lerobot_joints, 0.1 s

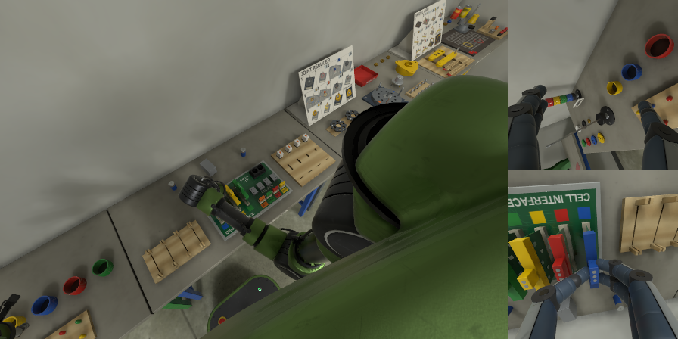R joints -22 0 104 -35 -105 -75, 471 -125 118, 17 12 -98, -3 99 12, 5, tips 0 -11 144, 12 12 146, -12 12 146. L joints 36 1 120 0 -109 0, 473 511 248, 63 47 -62, -50 -37 -78, 126, tips 0 75 145, 12 -74 147, -12 -74 147. Torso joints 775. Base. Head -37 57. Camera 88 -41 927, 43 -33 -84, -60 -80 0
{"right_j1.pos": -21.6, "right_j2.pos": -0.4, "right_j3.pos": 104.1, "right_j4.pos": -35.4, "right_j5.pos": -105.0, "right_j6.pos": -74.8, "right_grip.pos": 4, "right_thumb_x.pos": 0.0, "right_thumb_y.pos": -10.8, "right_thumb_z.pos": 144.2, "right_index_x.pos": 11.5, "right_index_y.pos": 11.6, "right_index_z.pos": 146.1, "right_middle_x.pos": -11.5, "right_middle_y.pos": 11.8, "right_middle_z.pos": 145.9, "left_j1.pos": 36.5, "left_j2.pos": 0.6, "left_j3.pos": 119.9, "left_j4.pos": -0.1, "left_j5.pos": -108.9, "left_j6.pos": 0.2, "left_grip.pos": 100, "left_thumb_x.pos": 0.0, "left_thumb_y.pos": 75.2, "left_thumb_z.pos": 145.4, "left_index_x.pos": 11.5, "left_index_y.pos": -74.1, "left_index_z.pos": 146.5, "left_middle_x.pos": -11.5, "left_middle_y.pos": -74.1, "left_middle_z.pos": 146.5, "t1.pos": 774.6, "forward.pos": 0.0, "left.pos": 0.0, "turn_left.pos": 0.0, "pan.pos": -37.1, "tilt.pos": 57.3}

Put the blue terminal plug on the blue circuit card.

{"right_j1.pos": -21.5, "right_j2.pos": -0.7, "right_j3.pos": 102.3, "right_j4.pos": -35.1, "right_j5.pos": -103.4, "right_j6.pos": -73.8, "right_grip.pos": 0, "right_thumb_x.pos": 0.0, "right_thumb_y.pos": 12.4, "right_thumb_z.pos": 132.0, "right_index_x.pos": 11.5, "right_index_y.pos": -12.1, "right_index_z.pos": 133.4, "right_middle_x.pos": -11.5, "right_middle_y.pos": -11.0, "right_middle_z.pos": 134.2, "left_j1.pos": 36.4, "left_j2.pos": 0.7, "left_j3.pos": 119.8, "left_j4.pos": -0.1, "left_j5.pos": -108.9, "left_j6.pos": 0.2, "left_grip.pos": 100, "left_thumb_x.pos": 0.0, "left_thumb_y.pos": 75.2, "left_thumb_z.pos": 145.4, "left_index_x.pos": 11.5, "left_index_y.pos": -74.1, "left_index_z.pos": 146.5, "left_middle_x.pos": -11.5, "left_middle_y.pos": -74.1, "left_middle_z.pos": 146.5, "t1.pos": 774.4, "forward.pos": 0.0, "left.pos": 0.0, "turn_left.pos": 0.0, "pan.pos": -37.0, "tilt.pos": 57.3}
